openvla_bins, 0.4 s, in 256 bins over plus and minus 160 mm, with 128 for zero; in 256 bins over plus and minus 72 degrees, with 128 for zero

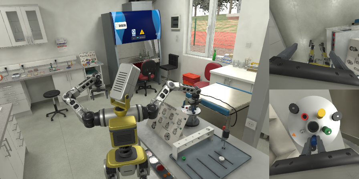R 558 186 1593, 3 86 51, 94 -19 27, 18. L -307 76 1499, 7 92 39, 99 -12 11, 110. Base. Camera 1004, -7 -92 -39

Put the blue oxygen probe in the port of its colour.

127 128 128 128 128 128 76 128 128 128 128 128 128 255 128 128 128
